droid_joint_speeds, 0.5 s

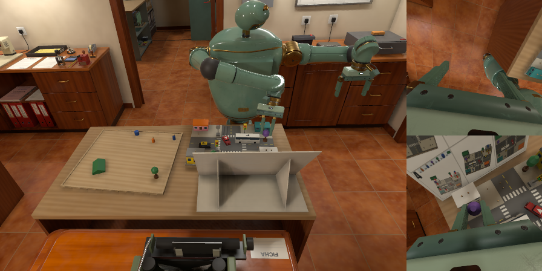R joints 111 -7 -107 92 -143 107 -94, 492 60 143, 54 -19 -82, -34 -94 0, 28. L joints -9 87 42 117 160 -149 89, 340 458 243, 0 0 -100, 0 -100 0, 110. Torso joints 309. Base. Camera 1379 -170 812, -79 -4 -61, -2 100 -4

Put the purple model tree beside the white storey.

[-0.25, -0.14, -0.10, -0.18, -0.16, -0.10, 0.08, 0.83, 0.00, 0.00, -0.01, 0.00, -0.01, 0.01, -0.01, 0.00, 0.002, 0.000, 0.000, 0.000]
